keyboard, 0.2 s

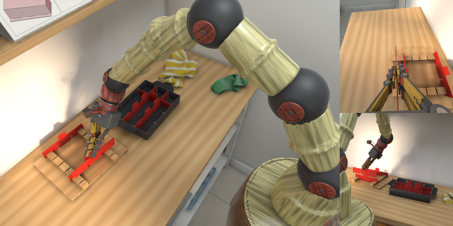R -261 795 529, -36 83 -43, -78 -1 62, 2. Camera 927, 1 74 67, 100 -1 0

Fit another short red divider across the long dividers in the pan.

> a1 r10 x2
